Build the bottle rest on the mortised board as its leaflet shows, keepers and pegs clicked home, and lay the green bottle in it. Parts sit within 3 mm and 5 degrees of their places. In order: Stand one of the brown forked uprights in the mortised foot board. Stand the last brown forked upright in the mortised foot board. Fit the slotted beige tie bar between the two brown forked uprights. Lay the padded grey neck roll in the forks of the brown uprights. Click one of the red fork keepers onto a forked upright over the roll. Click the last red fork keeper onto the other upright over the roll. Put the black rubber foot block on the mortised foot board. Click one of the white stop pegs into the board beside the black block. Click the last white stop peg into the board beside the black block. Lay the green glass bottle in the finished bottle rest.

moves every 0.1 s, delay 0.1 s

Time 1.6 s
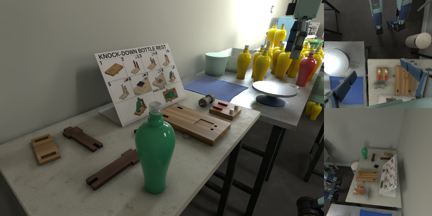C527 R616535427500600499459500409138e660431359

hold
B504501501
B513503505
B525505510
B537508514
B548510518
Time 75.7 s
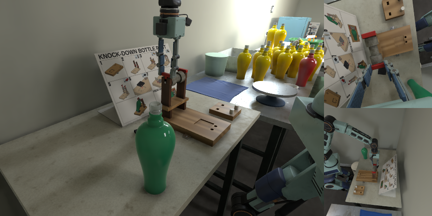C527 R506553427500600499577500436042e571443382

hold
hold
hold
hold
R501501500
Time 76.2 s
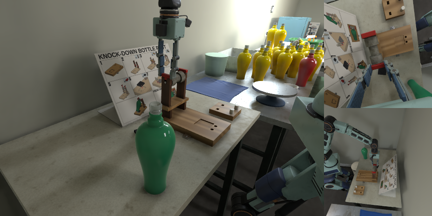C527 R506553427500600499577500436042e570443382

R501498500
hold
hold
hold
R499500500
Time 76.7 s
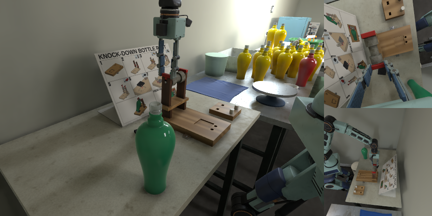C527 R506553427500600499577500436042e571443382

R499502500
hold
R500502500500500500500
hold
hold
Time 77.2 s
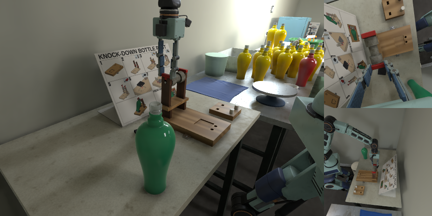C527 R506553427500600499577499436042e570443382

R500502500500500500515
hold
hold
hold
hold
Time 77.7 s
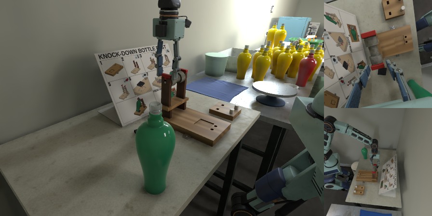C527 R506553427500600499577499436058e570443382

hold
R498487498500501500518
R495478493500503500500
R486493482500507500500
R478516472500511500500
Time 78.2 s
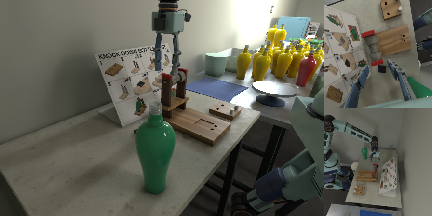C527 R503548423500600499574500432076e570442380

R476535471500511500500
R481545476500510500500
R483549479500509500500
R483550479500508501500e471520495
R483548478501508501500e472521493
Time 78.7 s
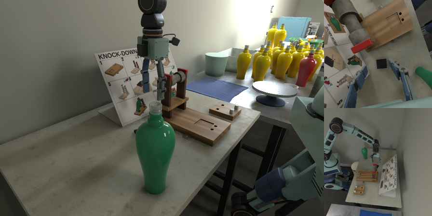C527 R492572410501600499559499420076e556451379

R485545480501508501500e474522495
R487536484500506501500e479518496
R491525490500504501500
R495514494500503501500
R498506497
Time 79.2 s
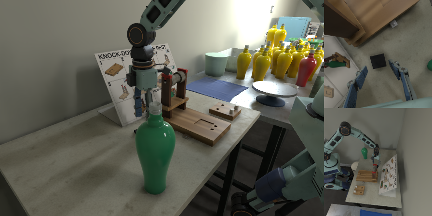C527 R485590403500600500550500414076e545460377

hold
hold
R500500500
hold
hold
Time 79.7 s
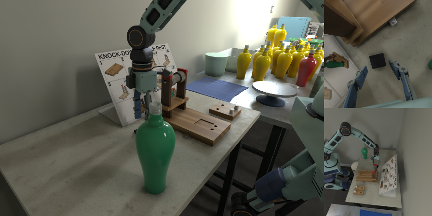C527 R485590402500600500550500414076e545460377

R501512501500501500500
R502523501
R502525501
R501519500500501500500
R500510500
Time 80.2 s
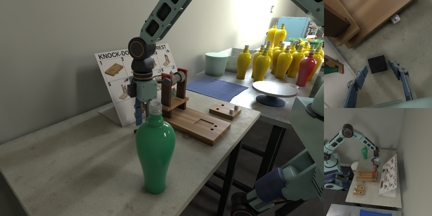C527 R486599403500600500549500413076e542465379

R500504500500500500500
R500500500
hold
R500500500500500500473
R500500500
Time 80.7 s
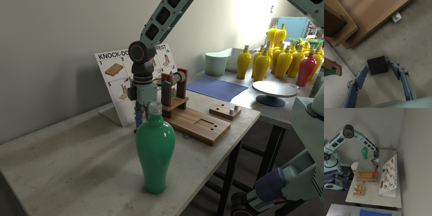C527 R486600403500600500549500413073e541466379

hold
hold
hold
hold
hold
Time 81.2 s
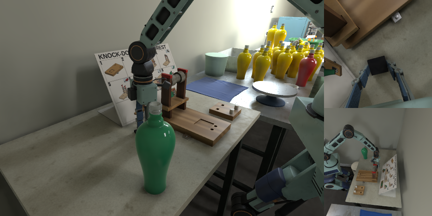C527 R486600403500600500549500413058e541466379

hold
R502485500
R508470499500499500500
R526467496500497501500
R545475493500496501500
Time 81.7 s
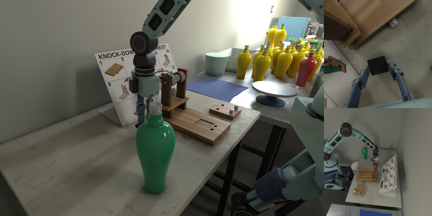C527 R491591402499600500551500414058e548457377

R555481493500495501500
R560484492499494501500
R560486492499494501500
R560487495499494501500
R561490501500492501500
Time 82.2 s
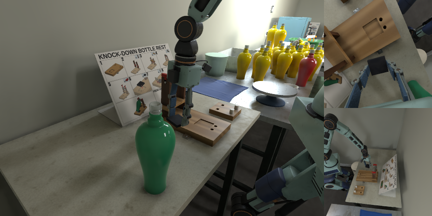C527 R523581397495600500560503420058e572439374

R558495510500490501500
R543506527500488502500
R525517542500487503500
R512523537500490502500
R505522522501495502500
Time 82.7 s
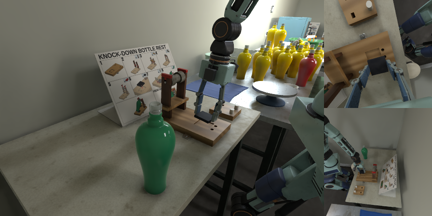C527 R544586410490599498575506434058e584439385

R501514509501498501500
R500506504501499500500
hold
hold
hold
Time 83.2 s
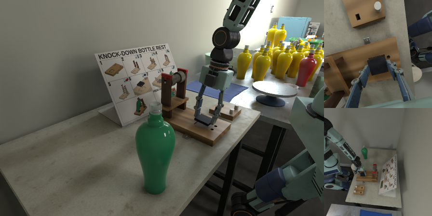C527 R544590413489599499576508436058e582441390

hold
hold
hold
hold
R499504500
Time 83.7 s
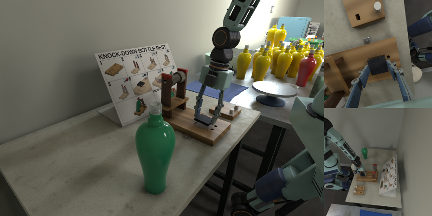C527 R544590413489599499576508436058e582441390

R499508500499500501500
R499508500
R500506501
R502503500
R504501500
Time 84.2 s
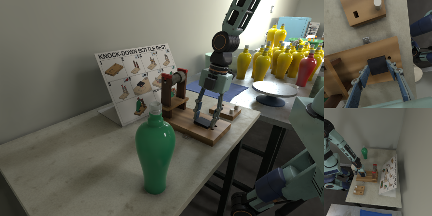C527 R544594413488599498576508436058e581443393

R502501500501500496500
R499503500501500491500
R499503499501500491500
R499502499501500494500
R499501500501500497500
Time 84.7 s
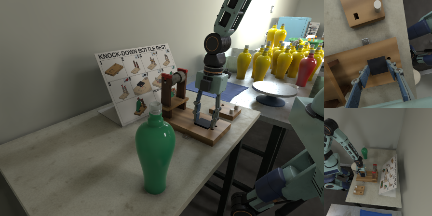C527 R544595413499600499577500436058e572445389

R499501500
hold
hold
R499501500500500500514
R499501500500500500511
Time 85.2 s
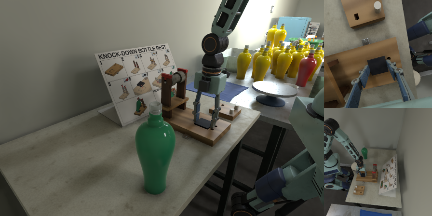C527 R544595413500600500577499436058e572445388

hold
hold
hold
hold
hold
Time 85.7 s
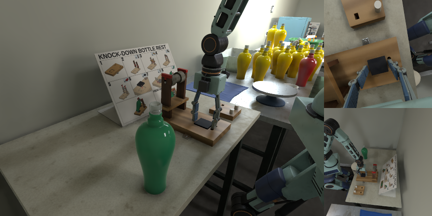C527 R543595413500600499577499436070e571445388

hold
R505490503
R511482509
R522484520
R533491530
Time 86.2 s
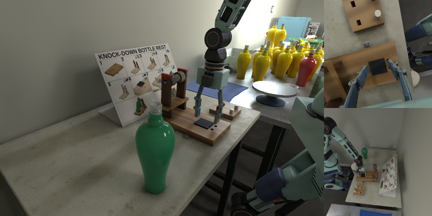C527 R549590417500600500577500436070e578442387

R539494535
R540495535e520499513
R541495536
R540495535500499499500
R540495535
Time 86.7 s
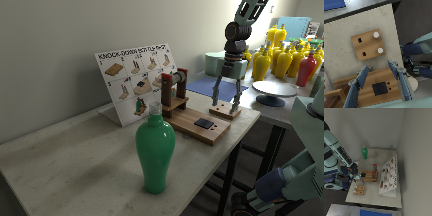C527 R571586436500600499577499436070e591441395

R538495534
R531496527
R521498518
R511499510
R505499505
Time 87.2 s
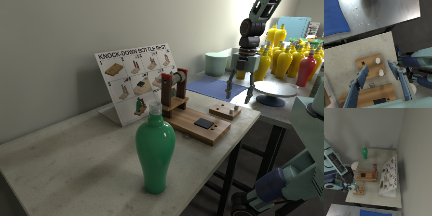C527 R586585448500600499577499437070e599443399

hold
hold
R500500500
hold
hold
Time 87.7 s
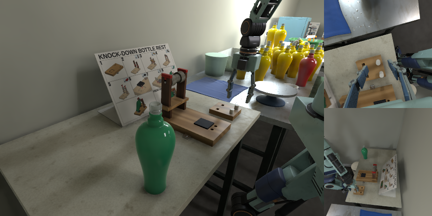C527 R587585448500600499577499436070e599443399

R500511500500501500470
R500521499
R500522500
R500518500
R500510500
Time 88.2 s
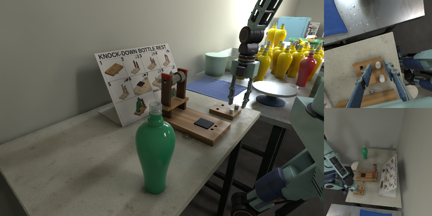C527 R587593448500600499577499436040e597447406

R500503500
hold
hold
R500500500500500499469
hold
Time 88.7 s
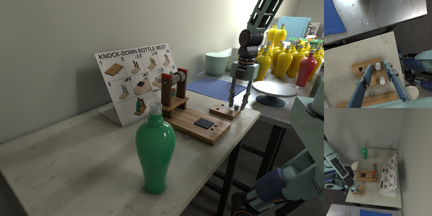C527 R587594448501600499577499436038e597448406

R500500500500500500500
hold
hold
hold
hold
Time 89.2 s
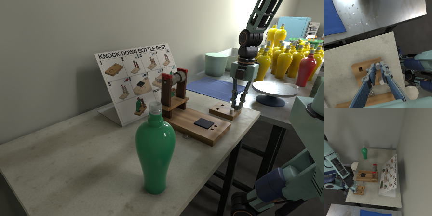C527 R587594448501600499577499436016e597448406

hold
R500493500
R500486500
R500478499
R497475496
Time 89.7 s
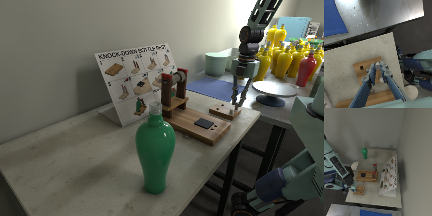C527 R587588448501600499577499436016e598444402

R485479481
R472486465
R464493455
R461498451
R462500451
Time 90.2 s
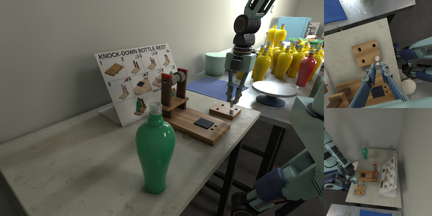C527 R571581430502600500577499436016e592437387

R461500450499500501500
R461500450
R464502453
R473508466
R484513480
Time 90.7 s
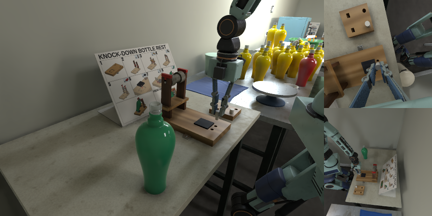C527 R551583406502600500577499436016e583436378

R492511490
R497505496
R499501499
hold
hold
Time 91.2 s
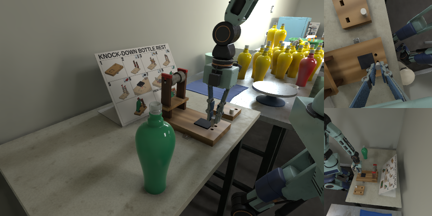C527 R549586403501600499577499436016e580437379

hold
hold
hold
hold
R500505501
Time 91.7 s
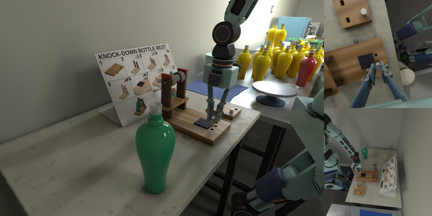C527 R549586403501600499577499436016e580437379

R501509501
R501509500
R501508500
R500509500
R500510500
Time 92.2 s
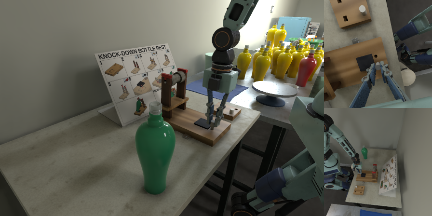C527 R549590403501600499577499436016e577440382

R500512500
R500513500
R500510500
R500507500
hold
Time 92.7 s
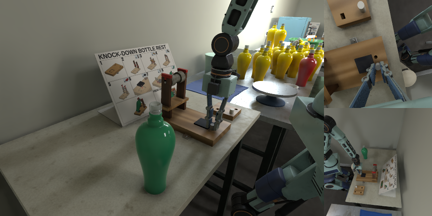C527 R549593403501600499577499436016e575441384

hold
hold
R500502500
R500499500
R500498500
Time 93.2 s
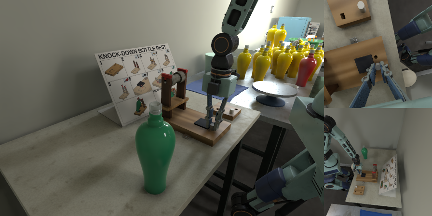C527 R549593403501600499577499436016e575441384

hold
hold
R500498500500500500515
hold
hold
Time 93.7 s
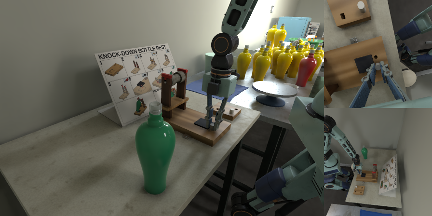C527 R549593403501600499577499436024e575441384

hold
hold
hold
hold
hold
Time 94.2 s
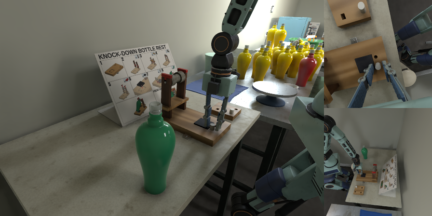C527 R549593403501600499577499436031e575441384

R503489504500500500508
R508480510
R518483523
R528492536
R533496543e518501515
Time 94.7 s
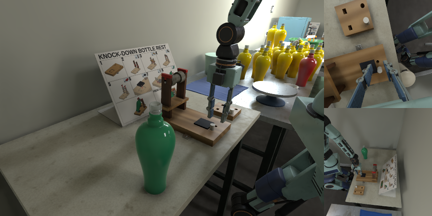C527 R557586413501600499577499436039e585438384

R534497544
R533498543
R532498541
R527498532
R518498523
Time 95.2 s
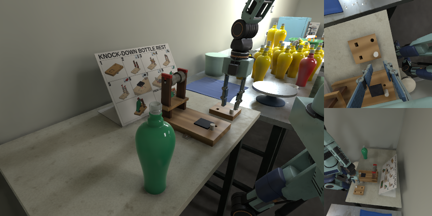C527 R575585434500600498577499436039e594440393

R510499513
R504500506
hold
hold
hold
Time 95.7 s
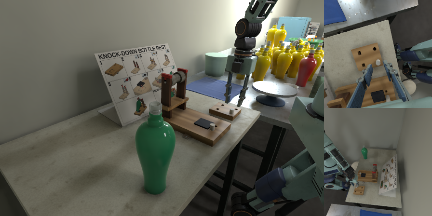C527 R578585438500600499577499436039e596440394

hold
hold
R500511499
R500521499
R500523500
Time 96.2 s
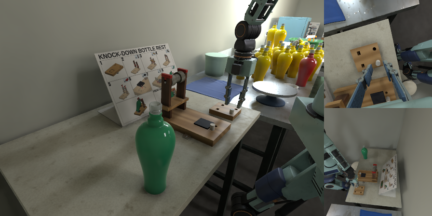C527 R578589437501600499577499436039e594443398

R500518500
R500510499
hold
R500500500
hold
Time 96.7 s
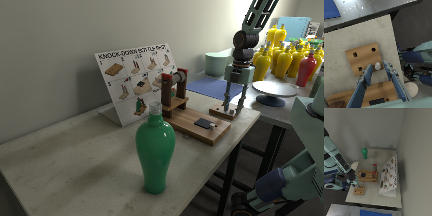C527 R578594437501600499577499436039e593445401

hold
hold
R500500500500500500469
hold
hold
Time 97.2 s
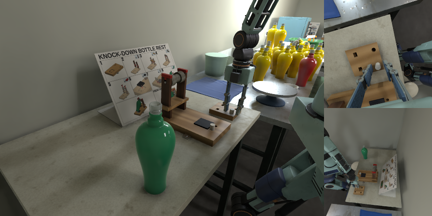C527 R578594437501600499577499436039e593445401

hold
hold
hold
hold
hold
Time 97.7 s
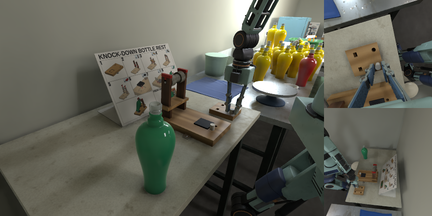C527 R578594437501600499577499436017e593445402

hold
hold
hold
hold
R500494500
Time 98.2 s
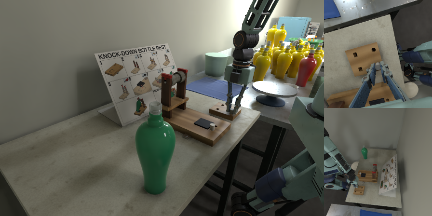C527 R578594437501600499577499436016e593445402

R500487500
R500482500
R498480498
R490479487
R480481474
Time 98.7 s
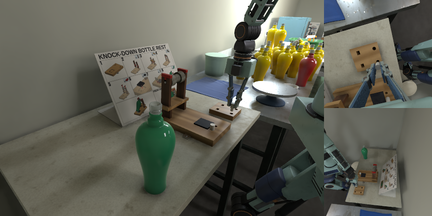C527 R576585435500600499577499436016e595440393

R471489463
R466497458
R465500456
R468502459
R477508470
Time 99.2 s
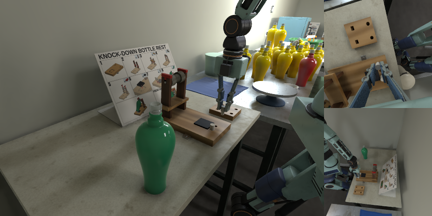C527 R558582414501600500577499436016e587436381

R487513483
R494511492
R498505498500500501500
R499501499
hold
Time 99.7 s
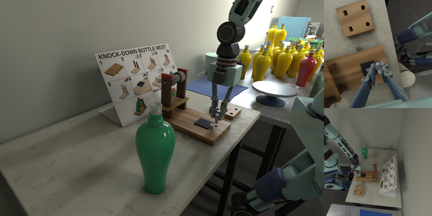C527 R554586409500600499577499436016e583438382

hold
hold
hold
hold
hold
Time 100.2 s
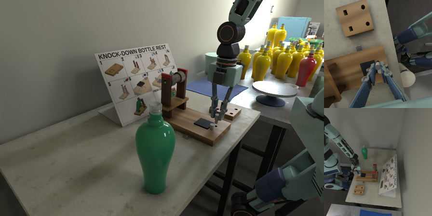C527 R554586409500600499577499436016e583438382

R500505500
R500509500
R500509500
R500507500
R500509500
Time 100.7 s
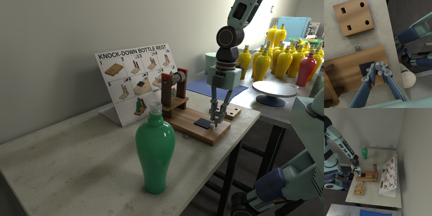C527 R554590409501600499577499436016e581439385

R500511500
R500512501
R500512501
R501510501
hold
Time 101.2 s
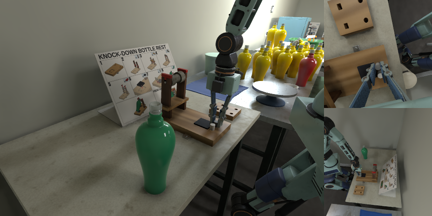C527 R554594409500600499577499436016e578442388

hold
hold
hold
R500502500
R500499500
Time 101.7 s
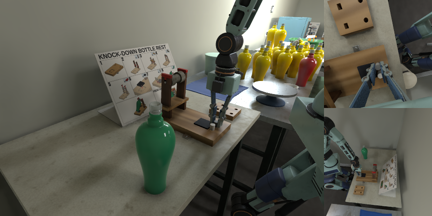C527 R554594409500600499577499436016e578442387

R501498500
hold
hold
R500498500499500500515
hold
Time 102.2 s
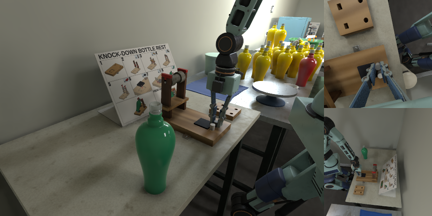C527 R554593409500600499577499436019e579442388

hold
hold
hold
hold
hold
